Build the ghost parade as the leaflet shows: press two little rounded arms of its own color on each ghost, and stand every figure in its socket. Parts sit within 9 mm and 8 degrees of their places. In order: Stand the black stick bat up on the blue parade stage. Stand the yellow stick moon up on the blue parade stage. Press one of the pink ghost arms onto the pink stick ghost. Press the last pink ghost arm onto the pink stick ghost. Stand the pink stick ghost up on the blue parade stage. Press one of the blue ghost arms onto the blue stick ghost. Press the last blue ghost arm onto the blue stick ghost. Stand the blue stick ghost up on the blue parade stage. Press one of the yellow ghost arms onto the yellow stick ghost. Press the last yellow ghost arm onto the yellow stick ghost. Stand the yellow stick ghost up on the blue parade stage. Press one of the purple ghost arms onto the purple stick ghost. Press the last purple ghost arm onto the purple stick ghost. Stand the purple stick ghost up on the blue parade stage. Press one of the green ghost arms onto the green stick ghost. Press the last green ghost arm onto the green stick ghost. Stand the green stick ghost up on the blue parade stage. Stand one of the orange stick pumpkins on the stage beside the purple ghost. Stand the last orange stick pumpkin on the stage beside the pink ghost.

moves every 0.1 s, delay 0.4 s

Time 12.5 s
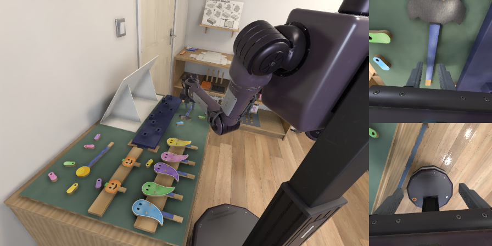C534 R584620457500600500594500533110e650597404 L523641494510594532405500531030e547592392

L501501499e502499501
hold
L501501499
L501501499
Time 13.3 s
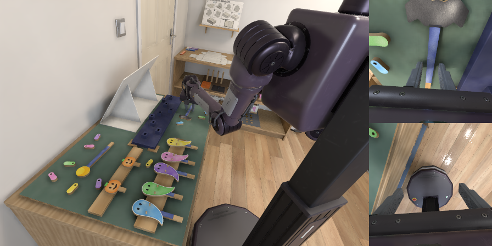C534 R583620457500600500594500533110e650597404 L523644494510594532405500531030e549591392

hold
hold
hold
hold
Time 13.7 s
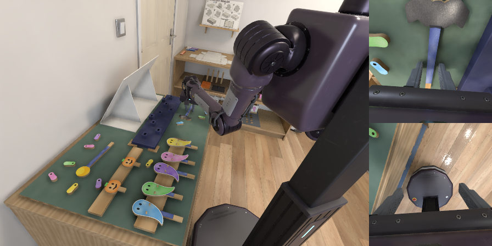C534 R584620457500600500594500533110e650597404 L523644494510594532405500531030e548591392

hold
L500499500501500500500
L500498500501500500470
hold
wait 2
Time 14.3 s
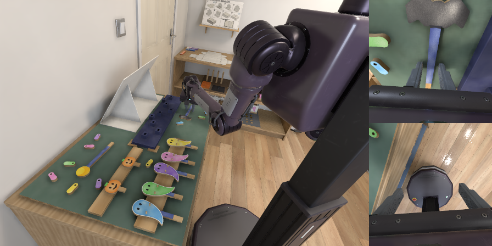C534 R583620457500600500594500533110e650597404 L523644494510594532405500531030e549592392

hold
hold
hold
hold
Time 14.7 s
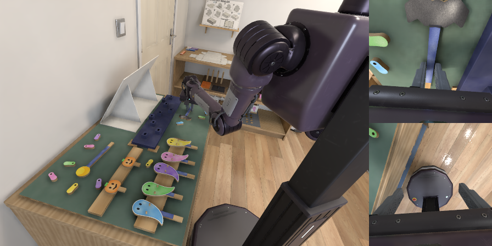C534 R583620457500600500594500533110e650597404 L523644494510594533405500531014e549592392

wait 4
L501499498
hold
hold
hold
L501495500
L500490500500500501500
L499482500499502503500
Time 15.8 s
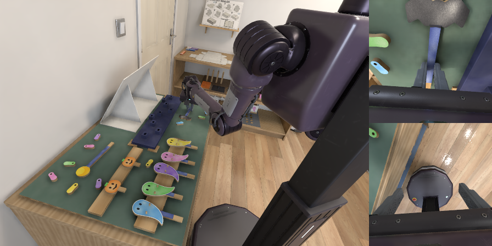C534 R583620457500600500594500533110e650597404 L523644494510594533405500531013e549592391

L497477499497504505500
L494478500495506507500
L492483501494508510500
L491487501494509511500
L491489499493508511500
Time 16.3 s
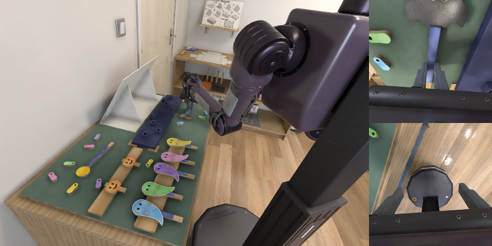C534 R583620457500600500594500533110e650597404 L523640494509594532405498532013e549592391

L492489500493508510500
L492488501493509510500
L491488500493509511500
L491487500493508511500
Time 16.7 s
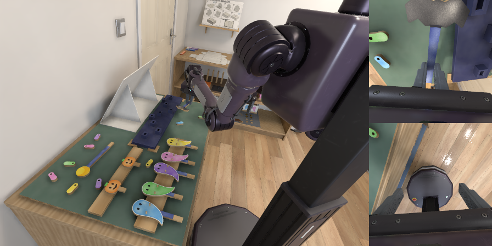C534 R583620458500600500594500533110e650597404 L519632495498597524410488543013e541590394

L491486501494508511500
L491486501494509510500
L492487501493509510500
L492487501493508511500
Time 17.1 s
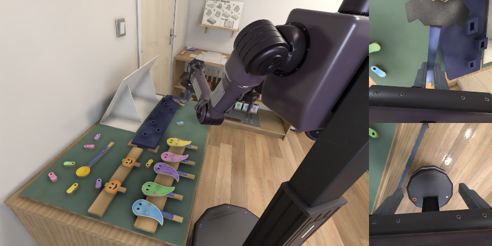C534 R583620457500600500594500533110e650597404 L515627495484598515420479556013e533587398

L492487500493508511500
L492488500494509511500
L492488501494509511500
L491489501493508510500
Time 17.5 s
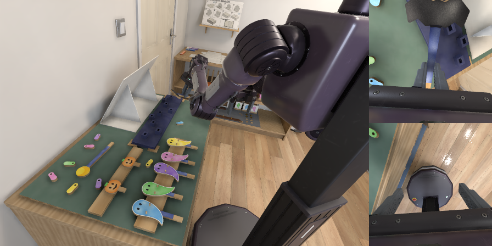C534 R583620457500600500594500533110e650597404 L511621496470595509432472568013e527583402

L490490501493508510500
L489492502494509511500
L488493502494509511500
L488494502493508511500
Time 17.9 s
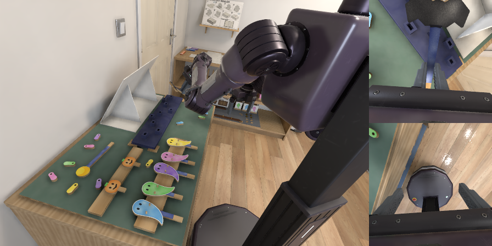C534 R583620457500600500594500533110e650597404 L507616497455589506447468579013e521579405

L489495502493508511500
L489495502494509510500
L488495503494509510500
L488495503493509511500
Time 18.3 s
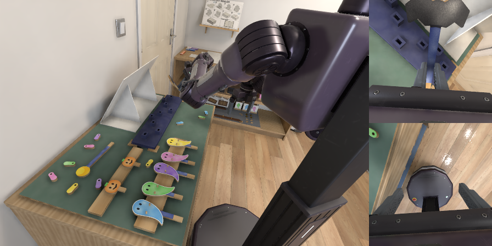C534 R583620457500600500594500533110e650597404 L502613499441581504464469588013e517574408

L488494502493509511500
L489494502494508510500
L489494503494508510500
L489494503493509511500
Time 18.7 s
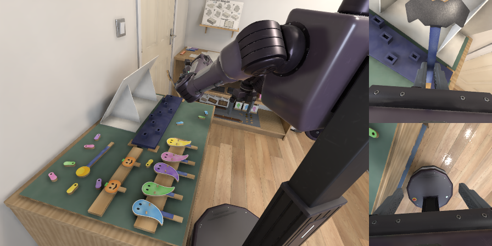C534 R583620457500600500594500533110e650597404 L497611500429570506481473594013e513570411

L489495503493509511500
L490495503494508511500
L490495503494508511500
L490496503494509510500
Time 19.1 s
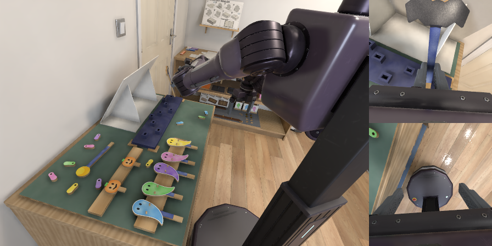C534 R583620457500600500594500533110e650597404 L491609502419558509497480598013e509565413

L491501503494508509500
L493506502495506508500
L496508501497504505500
L498507500499502502500
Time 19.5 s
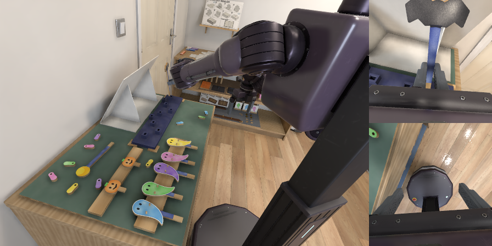C534 R583620457500600500594500533110e650597404 L486608504412544516513491599013e506559415

hold
L501500499
hold
hold
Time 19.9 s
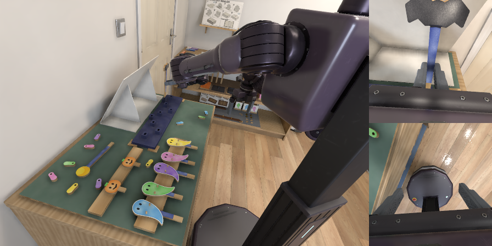C534 R583620457500600500594500533110e650597404 L483610506409535521523500597013e506556416

hold
hold
L502499499
hold
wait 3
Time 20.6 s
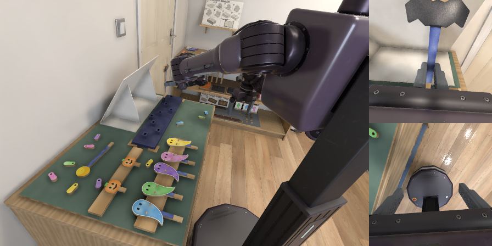C534 R583620457500600500594500533110e650597404 L483611506409535522523500597013e506556416

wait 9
L501500499
L501501499500500501500
L501502499
L501503499
L501504499
L501503499
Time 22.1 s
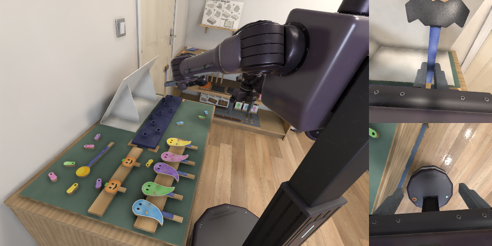C534 R583620457500600500594500533110e650597404 L483612506409535522523500597013e506556417

L501502499
L501502499
L501502499
L501502499
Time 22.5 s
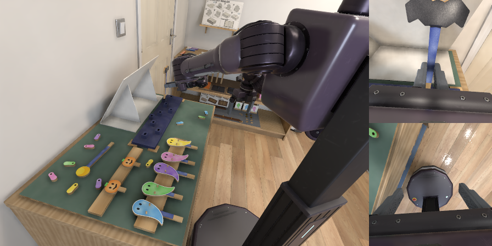C534 R583620457500600500594500533110e650597404 L483613506409534522523500597013e507557417

L501503499
L500504499500500500500
L500502499
L501502499
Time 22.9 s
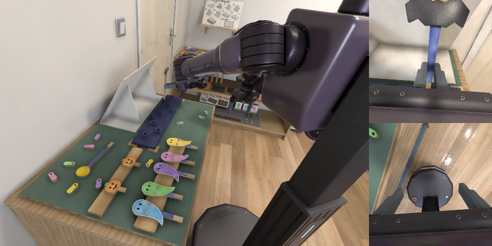C534 R583620457500600500594500533110e650597404 L483615506408534522523500597013e508557417

L501502499
L501502499
L500502499
L500502499
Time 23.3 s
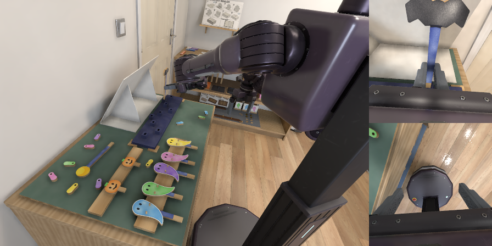C534 R583620458500600500594500533110e650597404 L483616506408534522523500597013e509557418

L500502499
L501503499
L500502499
L500501499
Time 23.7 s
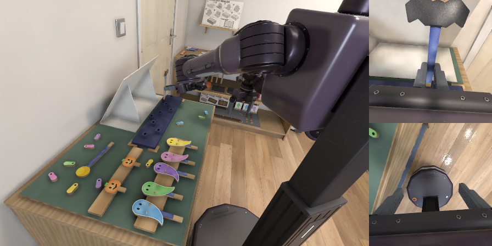C534 R583620457500600500594500533110e650597404 L483618506409534522523500597013e509558418

L500502499
L500503499
L500499499
hold
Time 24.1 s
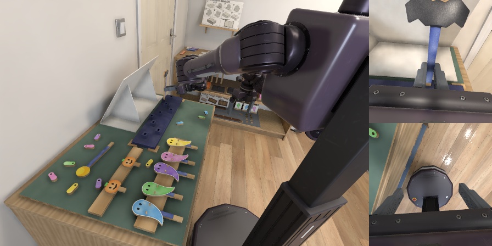C534 R584620457500600500594500533110e650597404 L483619506408534522523500597013e510558418

hold
hold
hold
hold
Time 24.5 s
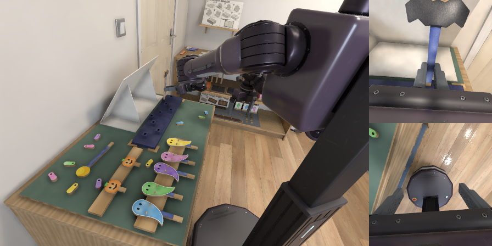C534 R584620457500600500594500533110e650597404 L483619506408534522523500597013e510558418

L500500499
L500502499
L500503499
L500504499
L500505500
hold
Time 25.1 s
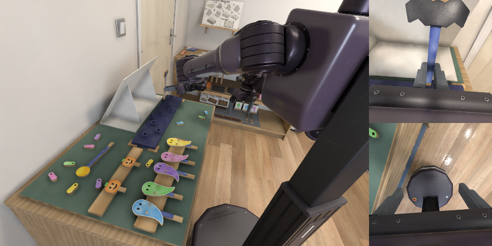C534 R583620457500600500594500533110e650597404 L483619506409534522523500597013e510558418

hold
L500506499
hold
hold
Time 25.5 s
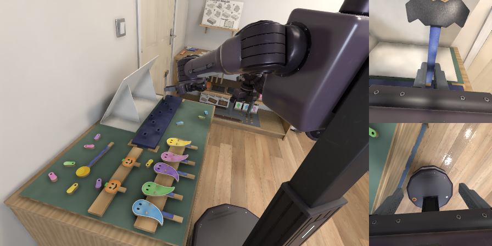C534 R584620457500600500594500533110e650597404 L483619506408533521523500597013e511558419

hold
hold
L499505499
L499504499
L499503499
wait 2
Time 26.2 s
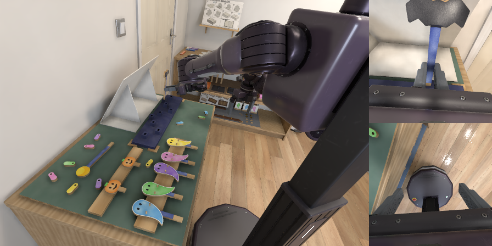C534 R584620457500600500594500533110e650597405 L483619506408533521523500597013e511558419

hold
hold
hold
hold
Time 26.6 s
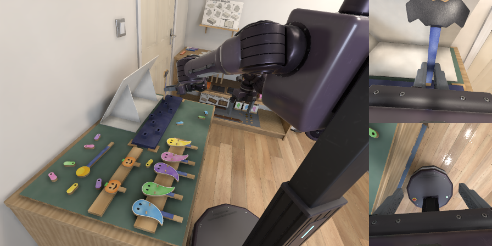C534 R584620457500600500594500533110e650597405 L483619506408533521523500597013e511558419

hold
L500502499
hold
hold
L500501499
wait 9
L500500499
L500499499
L501498499
L501497499
hold
